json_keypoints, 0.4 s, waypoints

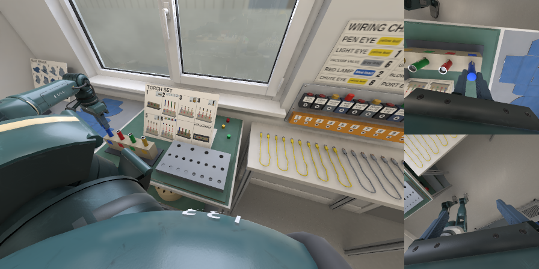R 380 -337 499, 0 0 -100, 0 -100 0, 110. L 201 728 175, 0 0 -100, -19 98 0, 20. Base. Head 38 44. Camera 94 50 594, 57 44 -70, 61 -79 0
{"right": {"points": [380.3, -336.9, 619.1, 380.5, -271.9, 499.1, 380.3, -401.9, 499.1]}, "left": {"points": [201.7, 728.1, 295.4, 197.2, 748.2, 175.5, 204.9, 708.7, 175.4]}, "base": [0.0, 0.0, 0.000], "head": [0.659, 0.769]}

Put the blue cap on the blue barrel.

{"right": {"points": [380.4, -336.3, 619.3, 380.5, -271.4, 499.3, 380.3, -401.4, 499.4]}, "left": {"points": [202.0, 728.7, 293.4, 211.9, 741.4, 173.3, 189.9, 715.0, 173.6]}, "head": [0.657, 0.768]}
